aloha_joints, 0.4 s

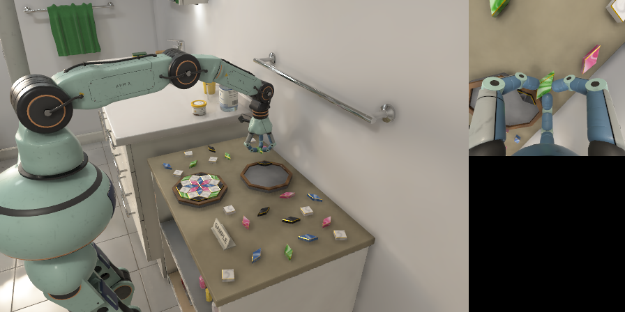R joints -11 77 38 -1 58 12, 684 134 45, 4 1 -100, 100 -2 4, 20, tips 0 -21 133, 13 9 132, -14 9 132. Torso joints 319. Base. Camera 73 -918 732, 37 78 -51, 90 -43 -1
[-0.189, 1.350, 0.667, -0.013, 1.015, 0.211, 0.14, 0.000, -0.021, 0.133, 0.013, 0.009, 0.132, -0.014, 0.009, 0.132, 0.319, 0.000, 0.000, 0.000]

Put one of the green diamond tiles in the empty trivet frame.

[-0.067, 1.379, 0.612, -0.003, 1.028, -0.243, 0.04, 0.000, -0.015, 0.129, 0.012, 0.002, 0.130, -0.012, 0.003, 0.129, 0.319, 0.000, 0.000, 0.000]
